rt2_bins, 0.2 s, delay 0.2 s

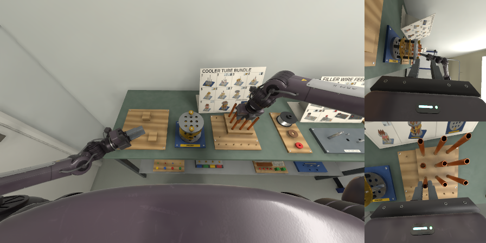R 517 -321 1016, 23 -1 -97, -2 -100 0, 13. L 416 197 1051, 48 -88 0, 0 0 100, 28. Base. Head 0 56. Camera 126 0 1562, 56 0 -83, 0 -100 0

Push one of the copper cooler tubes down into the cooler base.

0 128 128 151 128 128 128 238 128 128 128 128 128 128 190 128 128 128 128 128
